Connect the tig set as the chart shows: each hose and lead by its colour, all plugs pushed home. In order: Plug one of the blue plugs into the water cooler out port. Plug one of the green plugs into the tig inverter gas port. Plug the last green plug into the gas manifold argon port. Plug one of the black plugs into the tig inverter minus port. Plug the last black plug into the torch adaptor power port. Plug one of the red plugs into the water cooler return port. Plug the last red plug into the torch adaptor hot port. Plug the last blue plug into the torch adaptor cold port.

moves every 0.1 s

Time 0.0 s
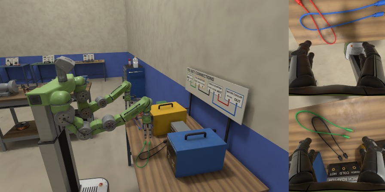C520 R504678526498600498489502599126t518426647i518574647m482574647r482426647e434641502 L454675646500600497514497401126t518574647i518426647m482426647r482574647e395641602

R499499499 L499499499
R499497499 L499497499
R499491499e501492500 L499491499e501492500
R498483498e501484500 L499482499e501484500
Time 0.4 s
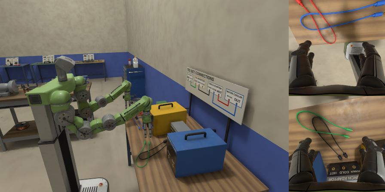C520 R505676526498600498489502599126t518426647i518574647m482574647r482426647e434639502 L454673646500600497514497401126t518574647i518426647m482426647r482574647e395639602

R498475498e501478500 L499475499e501477500
R498473498e502475500 L498472498e502475501
R499473499e502474500 L498472498e502475501
R499475499e502475500 L499475499e502476501
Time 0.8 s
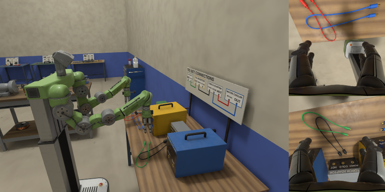C520 R504666526498600498489502599126t518426647i518574647m482574647r482426647e434629502 L454663646500600497514497401126t518574647i518426647m482426647r482574647e395629602

R499475499e501476500 L500476499e502477501
R499477499e501478500 L499477499e502478500
R498478499e501479500 L499477499e501478500
R498481498e501482500 L498481499e501481500
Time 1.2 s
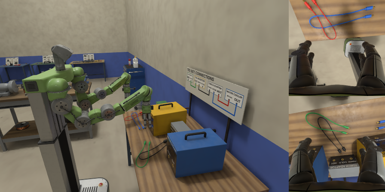C520 R504657526498600498489502599126t518426647i518574647m482574647r482426647e434619502 L454653646500600497514497401126t518574647i518426647m482426647r482574647e395619602

R498486498e501487499 L499486498e501487500
Re501494500 Le501495500
hold
hold
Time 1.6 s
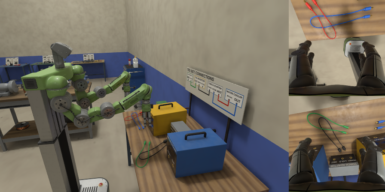C520 R504653526498600498489502599126t518426647i518574647m482574647r482426647e434616502 L454650646500600497514497401126t518574647i518426647m482426647r482574647e395616602

hold
hold
L499499499
hold
R499499499
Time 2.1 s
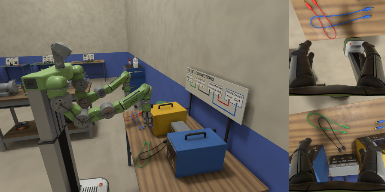C520 R504653526498600498489502599126t518426647i518574647m482574647r482426647e434616502 L454650646500600497514497401126t518574647i518426647m482426647r482574647e395616602

L499499499
hold
hold
hold
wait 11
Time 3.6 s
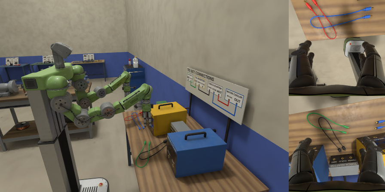C520 R504653526498600498489502599126t518426647i518574647m482574647r482426647e434616502 L454650646500600497514497401126t518574647i518426647m482426647r482574647e395616602

R489507494503509493500t500504500i500496500m500496500r500504500 L499503489505509494500t500496500i500504500m500504500r500496500
R479516488506519486500t500509500i500491500m500491500r500509500 L500509479509519488500t500490500i500510500m500510500r500490500
R467525481509529484500t500512500i500489500m500489500r500511500e450560480 L500514468512530486500t500488500i500512500m500512500r500488500e488529487
R459529478511536486500t500510500i500489500m500489500r500511500 L501516463514538487500t500490500i500511500m500511500r500489500
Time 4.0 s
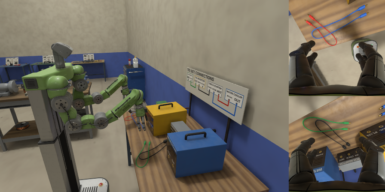C520 R496660521517598505519491598110t518437647i518563647m482563647r482437647e421633497 L456654638516598507482510402109t518563647i518437647m482437647r482563647e388628595

R457533478509540496500t500507500i500489500m500489500r500511500e450539481 L503519461513542492500t500493500i500511500m500511500r500489500
R458537478506542509500t500505500i500489500m500489500r500511500e463515485 L506522460509544500500t500495500i500511500m500511500r500489500e493535487
R461538479503543517500t500505500i500489500m500489500r500511500 L510522463506545507500t500495500i500511500m500511500r500489500e504517492
R460540479500544518500t500506500i500490500m500490500r500510500 L511524463504546511500t500494500i500509500m500509500r500491500
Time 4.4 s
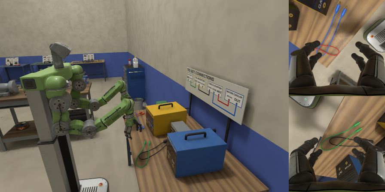C520 R480674511512599505566489574091t518444647i518551647m482551647r482449647e404644490 L459662622521597509433521428091t518556647i518449647m482449647r482551647e383642587

R459538479499543514500t500507500i500496500m500496500r500504500 L510522462503546512500t500493500i500504500m500504500r500496500e507497493
R458537478499541510500t500508500i500497500m500497500r500503500 L507523460502546511500t500492500i500503500m500503500r500497500e509497493
R464529482500532505500t500499500i500496500m500496500r500504500 L505521459502546510500t500501500i500505500m500505500r500495500e509496493
R475519487500521502500t500510499i500478497m500478497r500522497 L505521458501546510500t500490499i500522497m500523497r500478497e511495492
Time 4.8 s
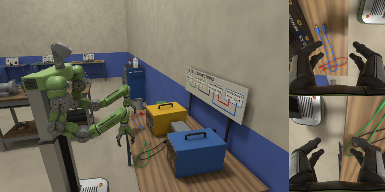C520 R463688503499600502596500527078t518451647i518546647m482546647r482454647e392652485 L464673604508600503401508487078t518549647i518454647m482454647r482546647e386641584

R487510494500511501500t500501500i500499500m500499500r500501500e492506497 L507522458500546509500t500499500i500501500m500501500r500499500e513499492
R496504498t500505500i500497500m500497500r500503500 L508524459500545508500t500494500i500505500m500505500r500495500e513502491
Rt500499500i500511501m500511501r500489501 L509525461500544505500t500501500i500489501m500489501r500511501
Rr500494500 L508522463499541501500i500493500r500507500
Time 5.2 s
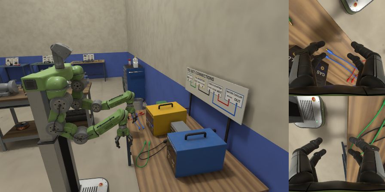C520 R460691501498600502599501517070t518455647i518541647m482541647r482459647e389654484 L467684584497600502418496557069t518544647i518459647m482460647r482541647e391641580

L505515470499531499500
L501509480500520499500
R498499500 L500504489500510500500
L500501495500504500500
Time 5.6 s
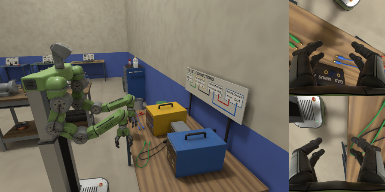C520 R459691501498600502598501517074t518455647i518545647m482545647r482456647e389654484 L468688576498600503436496577074t518545647i518455647m482455647r482545647e392645578

L500499499
hold
hold
hold
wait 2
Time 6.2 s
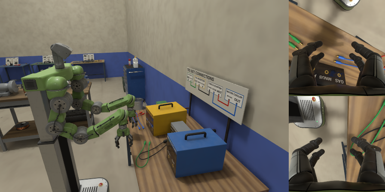C520 R459691501498600502598501517074t518455647i518545647m482545647r482456647e389654484 L468688576498600503436497577074t518545647i518455647m482455647r482545647e392645578

hold
R498499500 L498499500
hold
hold
hold
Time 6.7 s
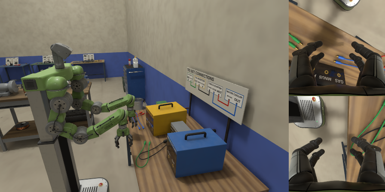C520 R459691501498600502598501517074t518455647i518545647m482545647r482456647e389654484 L468688576498600503436497577074t518545647i518455647m482455647r482545647e392645578

B500501500
B502507501
B505517503
L499500502499501500500 B508527506
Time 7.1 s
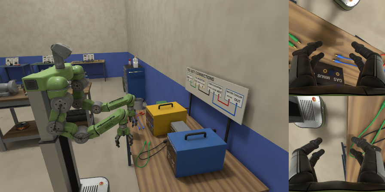C520 R460691505498600503598501518074t518455647i518545647m482545647r482456647e390654488 L468687580498600503436496576074t518545647i518455647m482455647r482545647e392645581

L500501505 B510536508
B513545509
B515553510
B516557511
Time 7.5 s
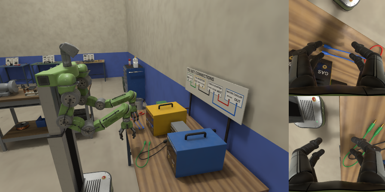C520 R464691529498600502598501521074t518455647i518545647m482545647r482456647e394654507 L470688604498600502434497575074t518545647i518455647m482455647r482545647e394645601

B517561512
B518564513
B518565513
B518564513
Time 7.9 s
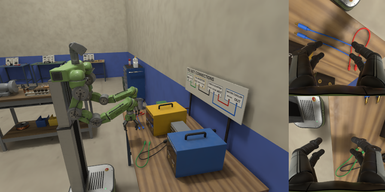C520 R468691561498600502597501524074t518455647i518545647m482545647r482456647e399654536 L472688636498600502431497573074t518545647i518455647m482455647r482545647e396645629

B517562513
B516558512
B515552510
B513545509
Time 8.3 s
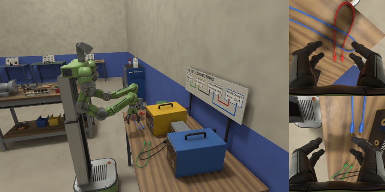C520 R471691590498600501596501527074t518455647i518545647m482545647r482456647e403654563 L472688665498600502429497570074t518545647i518455647m482455647r482545647e396645656

B511537508
B508528506
B505518503
hold
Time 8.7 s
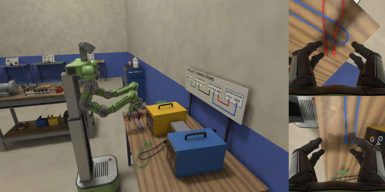C520 R472691603498600501596501529074t518455647i518545647m482545647r482456647e404654577 L472688678498600502428497569074t518545647i518455647m482455647r482545647e396645670

hold
hold
hold
hold
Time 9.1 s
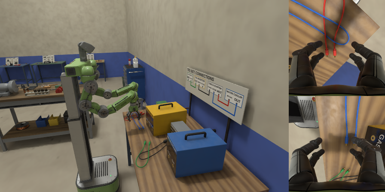C520 R472691601498600502596501529074t518455647i518545647m482545647r482456647e404654577 L471687676498600502428497569074t518545647i518455647m482455647r482545647e396645670

hold
hold
hold
hold
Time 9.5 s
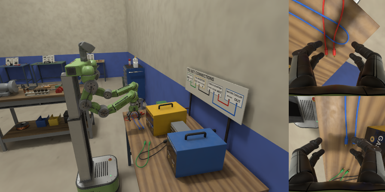C520 R472691602498600502596501529074t518455647i518545647m482545647r482456647e404654577 L472688677498600502428497569074t518545647i518455647m482455647r482545647e396645670

hold
R504509500 L510502496
R510519501e506507502 L522505493
R513527501 L535510490
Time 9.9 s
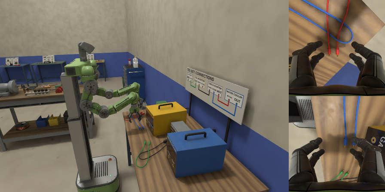C520 R474696602498600501596502529074t518455647i518545647m482545647r482456647e406655577 L478689675497600502428497569074t518545647i518455647m482455647r482545647e400645670

R512530501 L542515488
R507526500 L540522488
R501517499 L532526489
R498507499 L517522494
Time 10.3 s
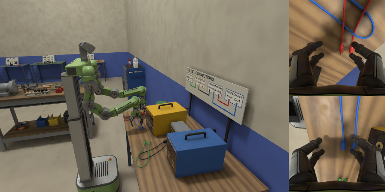C520 R477706602498600502596502529074t518455647i518545647m482545647r482455647e407660578 L492698671496600502428496569074t518545647i518455647m482455647r482545647e415643669

L506515498
R498499500 L500509500
L499504500
hold
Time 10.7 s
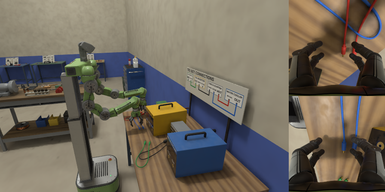C520 R477706602498600502596501529074t518455647i518545647m482545647r482455647e406661577 L494702671498600502428497569074t518545647i518455647m482455647r482545647e416644669

hold
hold
hold
hold
L498499501
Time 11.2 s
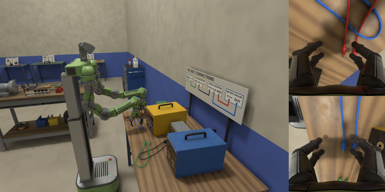C520 R477706602498600502596501529074t518455647i518545647m482545647r482455647e406661577 L494703671498600502428497569074t518545647i518455647m482455647r482545647e416645669

hold
hold
hold
L498499500
L496499500
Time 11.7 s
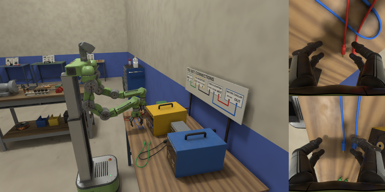C520 R477706602498600502596501529074t518455647i518545647m482545647r482455647e406661578 L494703671498600502428497569074t518545647i518455647m482455647r482545647e415645669

hold
hold
hold
R499511500e499500500 L499512500
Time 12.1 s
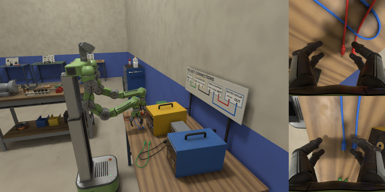C520 R477706602498600502596501529074t518455647i518545647m482545647r482455647e406661578 L493703671498600502428497569074t518545647i518455647m482455647r482545647e415645669

R500521500 L499523500
R499523500 L498524500
R500516499t500503498i500498498m500498498r500503497 L499516500t500497497i500503497m500502497r500497497
R500509498t500505495i500495495m500495495r500505494 L500509501t500495494i500505494m500505494r500495494
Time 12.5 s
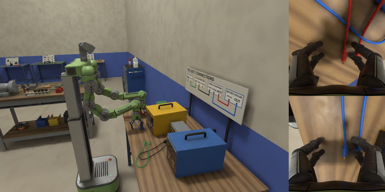C520 R478715602498600502596502529071t518457646i518544646m482544646r482458645e405662577 L493712671498600502428497569070t518543645i518457645m482457645r482543645e415648669

R500504496t500506493i500495494m500495494r500505493 L501504502t500494493i500505493m500505493r500495493
R499506498t500505493i500495493m500495493r500504493 L500506502t500495493i500505493m500505493r500495493
R499509500t500504494i500496493m500496493r500504493 L499509501t500496494i500505493m500504493r500495493
R499509500i500496493m500496493r500504493 L499509501t500497496i500505493m500504493r500495493
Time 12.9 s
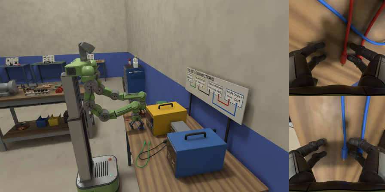C520 R478717601498600502596501529058t518463638i518537638m482537638r482464637e405663577 L494715672498600502428497569057t518537637i518464637m482464637r482536637e415648669

R499507500t500502497i500496493m500496493r500505493 L499506500i500504494m500504494r500496494
Ri500495495m500495495r500505496 L499503500t500499498i500504496m500505496r500496496
R499502500t500503497i500495497m500495497r500505498 Lt500498497i500504498m500505498r500496498
Rt500504496i500495499m500495499r500504500 Lt500496496i500504499m500504499r500496499
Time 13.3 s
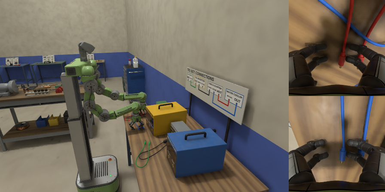C520 R477719601498600502596501529050t518465634i518531631m482531631r482470631e405664577 L493716672498600502428497569049t518535633i518469631m482469631r482531631e416649669

Rt500504496r500505499 Lt500496498i500505500m500504500r500495500
Rt500504498i500495500m500494500r500505500 Lt500496499i500505500m500505500r500495500
Rt500504500i500495500m500495500r500505500 Lt500496500i500505500m500505500r500495500
Rt500503500i500495499m500494499r500505500 Li500505500m500505500r500495500
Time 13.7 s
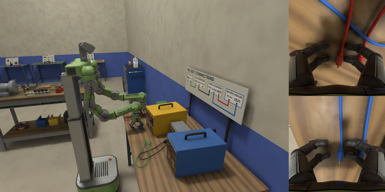C520 R478720601498600502596501529039t518470631i518526631m482526631r482475631e405664577 L494717672498600502428497569039t518529631i518475631m482475631r482525631e415649669

Rt500506500i500495500m500494500r500505500 Lt500494500i500505500m500505500r500495500
Ri500495500m500495500r500505500 Li500505500m500505500r500495500
Rt500504500i500495500m500495500r500505500 Lt500495500i500505500m500505500r500495500
Rt500504500i500495500m500495500r500505500 Lt500496500i500505500m500505500r500495500
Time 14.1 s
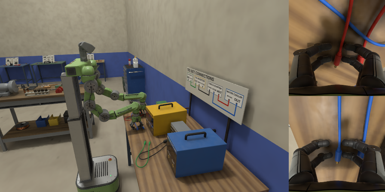C520 R478720601498600502596501529027t518476631i518519631m482519631r482482631e405664577 L494717672498600502428497569025t518523631i518481631m482481631r482519631e415649669

Rt500504500i500495500m500495500r500505500 Lt500496500i500505500m500505500r500495500
Rt500504500i500495500m500495500r500505500 Lt500496500i500505500m500505500r500495500
Rt500505500i500495500m500495500r500505500 L499499500t500495500i500505500m500505500r500495500
Rt500505500i500495500m500499500r500501500 Lt500495500i500505500m500501500r500499500
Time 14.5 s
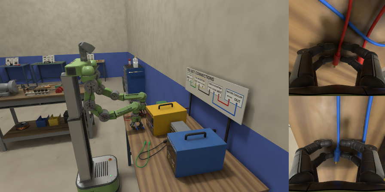C520 R478719601498600502596501529015t518482631i518514631m482515632r482486631e405664577 L494716672498600502428497569014t518517631i518487631m482485632r482515632e415649669

Rt500505500i500495500m500500499r500500499 Lt500495499i500505500m500500499r500500499
Rt500505500i500495500 Lt500495499i500505500
Rt500504499i500494499 Lt500495499i500505500
Rt500504500i500494500 Lt500496500i500505500
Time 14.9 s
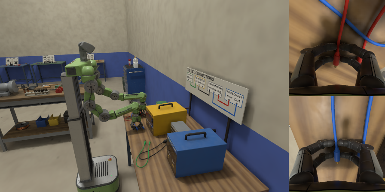C520 R478720601498600502596501529004t518488630i518508631m482516631r482485630e405664577 L494717672498600502428497569004t518512631i518492631m482484631r482516631e415649669

Rt500504500i500495500 Lt500496500i500505500
Rt500504500i500494500 Lt500495499i500506499
Rt500505499i500493499 Lt500500499i500504499
Rt500502498i500495497m500497499r500503499 Lt500493495i500512492m500511495r500490495
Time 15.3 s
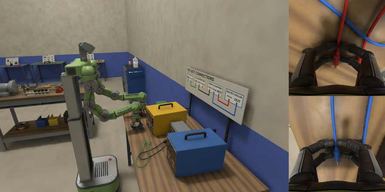C520 R478719601498600502596501529001t518489633i518506633m482516631r482485630e405664577 L494716672498600502428497569002t518512632i518494632m482485631r482516630e415649669

Rt500511492i500483487m500484491r500516492 Lt500485489i500522482m500522487r500479487
Rt500518485i500473476m500474482r500526482 Lt500478483i500529472m500529478r500471478
Rt500522483i500470472m500471478r500529478 Li500529473
Lr500472479
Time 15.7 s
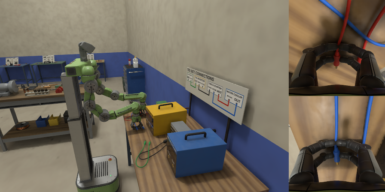C520 R478720601498600502596501529000t518491631i518505631m482512629r482486630e405664577 L494717672498600502428497569000t518510630i518495631m482487629r482513629e415649669

Li500529474
Ri500470473
Lm500528479
Lr500472479
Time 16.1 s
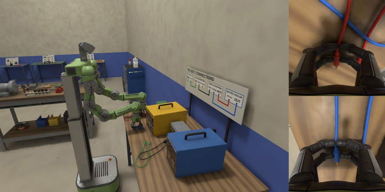C520 R478720601498600502596501529000t518491631i518505631m482512629r482486630e405664577 L494717672498600502428497569000t518510630i518495631m482487629r482513629e415649669

hold
hold
hold
R500489496 L498489505
R501478491 L497477510
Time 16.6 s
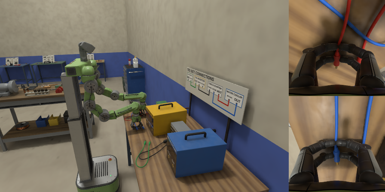C520 R478718601498600502596501529000t518491631i518505631m482512629r482486630e405664577 L493715673498600502428497569000t518510630i518495631m482487629r482513629e415649670

R501463486500498499500 L497465513500501499500
R501454483500497499500 L495460514
R503447482500496498500 L494456513500502499500
R504447482500496497500 L493455512501503499500
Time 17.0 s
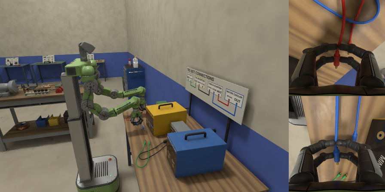C520 R479700594500600502595499532000t518491631i518506631m482512629r482486630e406658575 L492699678500600502429498570000t518510630i518495631m482487629r482513629e413645672

R504447483500495495500 L492455511501503498500
R503448483499494493500 L491454511501503497500
R502447484499492489500 L491454510501503494500e492492503
R502446484499491485500 L492455509502503491500
